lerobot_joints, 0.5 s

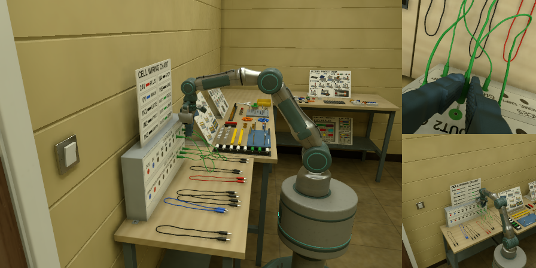R joints -3 29 74 -4 73 -4, 654 12 198, 7 -6 -100, -13 99 -7, 9. Torso joints 28. Base. Camera 125 1365 716, 30 -89 -34, -95 -32 0
{"j1.pos": -2.6, "j2.pos": 28.8, "j3.pos": 73.9, "j4.pos": -3.8, "j5.pos": 73.4, "j6.pos": -4.3, "grip.pos": 10, "t1.pos": 28.0, "forward.pos": 0.0, "left.pos": 0.0, "turn_left.pos": 0.0}

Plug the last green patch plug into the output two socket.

{"j1.pos": -2.6, "j2.pos": 31.3, "j3.pos": 69.7, "j4.pos": -3.8, "j5.pos": 75.1, "j6.pos": -4.3, "grip.pos": 5, "t1.pos": 28.0, "forward.pos": -0.1, "left.pos": 0.0, "turn_left.pos": 0.0}
